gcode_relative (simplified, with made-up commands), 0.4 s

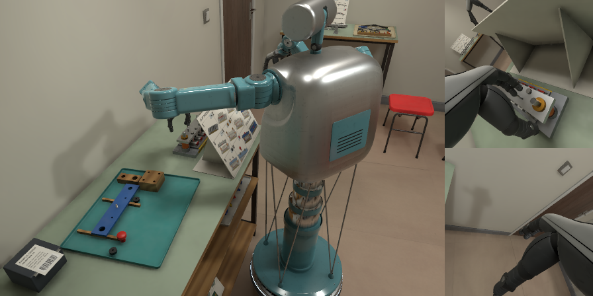R 515 -181 242, 0 0 -100, 100 0 0, 96, tips 15 -12 123, 21 106 124, 4 106 125. L 435 383 150, 0 1 -100, -22 98 1, 68, tips 15 -5 124, 24 -88 125, 6 -87 125. Base. Camera -771 836 898, 72 -40 -57, -50 -86 -3

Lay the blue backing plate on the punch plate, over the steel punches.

T2 G91 G1 X-43.5 Y72.2 Z-11.1 A0.4 B-0.2 C38.0 S68.4
